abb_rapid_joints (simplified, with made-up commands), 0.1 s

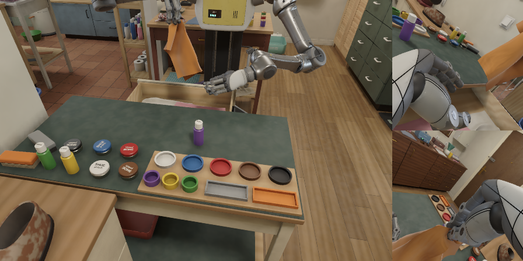R joints 60 67 -27 112 -99 64 -163, 587 -149 1122, 26 22 -94, 72 60 34, 0, tips 17 42 135, 26 54 136, 10 55 137, -11 51 132. L joints 28 38 -43 117 62 -32 62, 563 -19 872, -26 -89 -36, -96 29 -3, 44, tips 14 -21 134, 25 -81 135, 6 -81 135, -11 -81 131. Torso joints 650. Base. Camera 1506 62 1376, -77 -11 -63, -15 99 0
T_ROB_R: MoveAbsJ [60.4,67.0,-27.3,112.5,-99.2,63.9,-162.7], v10, fine, tool0;
T_ROB_R: g_MoveTo 0.0;
T_ROB_R: Set_thumb [17.0,42.2,135.5];
T_ROB_R: Set_index [25.6,54.3,135.8];
T_ROB_R: Set_middle [9.6,55.5,136.8];
T_ROB_R: Set_ring [-11.0,51.1,131.5];
T_ROB_L: MoveAbsJ [28.2,38.4,-42.6,117.3,62.3,-31.6,62.3], v10, fine, tool0;
T_ROB_L: g_MoveTo 43.8;
T_ROB_L: Set_thumb [13.7,-21.0,133.9];
T_ROB_L: Set_index [24.9,-81.0,135.5];
T_ROB_L: Set_middle [6.5,-81.0,135.3];
T_ROB_L: Set_ring [-11.2,-81.5,131.3];
Set_torso [649.9];
Set_base [0.0,0.0,0.0];

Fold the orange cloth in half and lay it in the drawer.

T_ROB_R: MoveAbsJ [60.4,67.0,-27.3,112.5,-99.2,63.8,-162.8], v10, fine, tool0;
T_ROB_R: Set_thumb [21.8,77.7,118.8];
T_ROB_R: Set_index [19.9,34.9,127.3];
T_ROB_R: Set_middle [5.6,43.3,130.4];
T_ROB_L: MoveAbsJ [31.3,37.5,-44.3,112.0,77.4,-25.7,54.0], v300, fine, tool0;
T_ROB_L: g_MoveTo 44.1;
T_ROB_L: Set_thumb [14.0,-21.5,133.9];
T_ROB_L: Set_index [24.9,-81.1,135.5];
T_ROB_L: Set_middle [6.5,-81.1,135.3];
T_ROB_L: Set_ring [-11.5,-81.0,131.3];
Set_base [0.0,0.1,0.0];
